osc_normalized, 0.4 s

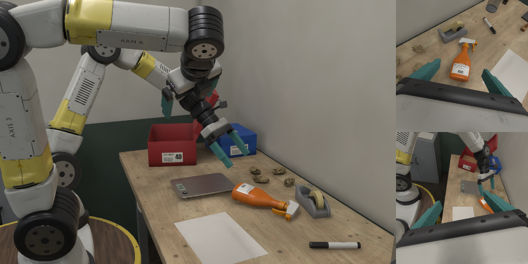R 422 -78 1316, 11 78 -62, 93 15 35, 110. L 670 169 1056, 44 -51 -74, -80 -60 -6, 110. Camera 159 -941 1492, 30 91 -27, 95 -32 -2

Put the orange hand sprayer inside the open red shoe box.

[0.001, 0.002, 0.000, 0.000, 0.000, 0.000, -1.00, 0.040, -0.040, -0.200, -0.051, 0.058, -0.011, -1.00]
